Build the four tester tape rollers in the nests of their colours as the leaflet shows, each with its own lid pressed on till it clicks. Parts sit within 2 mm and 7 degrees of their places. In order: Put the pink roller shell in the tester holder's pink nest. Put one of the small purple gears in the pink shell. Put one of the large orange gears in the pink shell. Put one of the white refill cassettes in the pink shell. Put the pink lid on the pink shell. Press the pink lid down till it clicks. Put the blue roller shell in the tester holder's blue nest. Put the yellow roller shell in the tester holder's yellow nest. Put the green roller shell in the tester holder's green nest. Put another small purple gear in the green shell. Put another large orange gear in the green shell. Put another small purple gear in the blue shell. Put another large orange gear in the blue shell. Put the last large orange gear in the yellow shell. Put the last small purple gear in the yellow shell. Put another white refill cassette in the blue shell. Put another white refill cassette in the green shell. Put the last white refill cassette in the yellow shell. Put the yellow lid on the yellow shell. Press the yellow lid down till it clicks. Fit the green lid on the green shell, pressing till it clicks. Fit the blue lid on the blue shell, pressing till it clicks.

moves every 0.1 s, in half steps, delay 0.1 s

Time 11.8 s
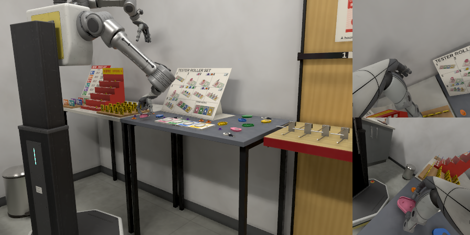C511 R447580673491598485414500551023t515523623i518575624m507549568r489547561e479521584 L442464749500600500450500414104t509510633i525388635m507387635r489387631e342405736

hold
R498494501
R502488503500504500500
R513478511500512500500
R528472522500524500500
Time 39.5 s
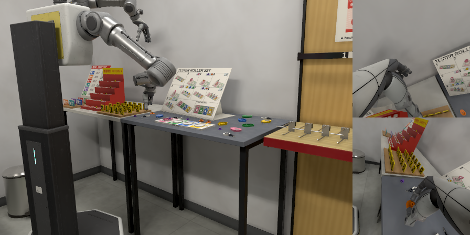C511 R451572671488599498487500599010t517533622i518570623m507548570r489545562e480513564 L442464749500600500450500414104t509510633i525388635m507387635r489387631e342405736

R608508437499520498500t500507498i501493498r500501499
R600516440499518498500t500506498i501494498r500501499
R581524449499516498500t500507498i501493498
R561528461502512499500t500508498i501492497
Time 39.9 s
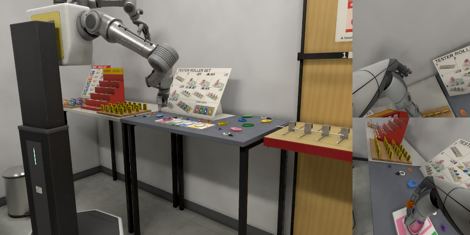C511 R473574659487599500500500600010t517533622i518570624m507548568r489547560e484499551 L442464749500600500450500414104t509510633i525388635m506387635r489387631e342405736

R537528476502508499500t500509497i502491496
R516524488t500508498i501492497
R502518496499502498500t500507498i501493497
R499510498t500504498i501496498
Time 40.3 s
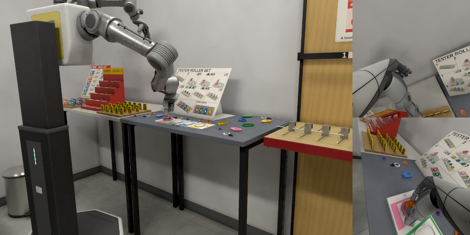C511 R480580655487599501505499600010t517533622i518570624m507548568r489547560e483496548 L442464749500600500450500414104t509510633i525388635m507387635r489387631e342405736

R497504500t500505498m500500501r500499501
R497500500t500505498r500499502
Rt499504499m500500502
Rt499504499
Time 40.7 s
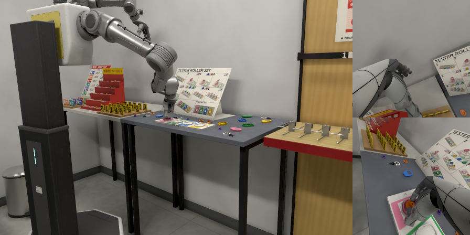C511 R480581655488599501505500600010t517533622i518570624m507548569r489546562e482498548 L442464749500600500450500414104t509510633i525388635m507387635r489387631e342405736

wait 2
R497498500
R500500500
R500504500
R497506500
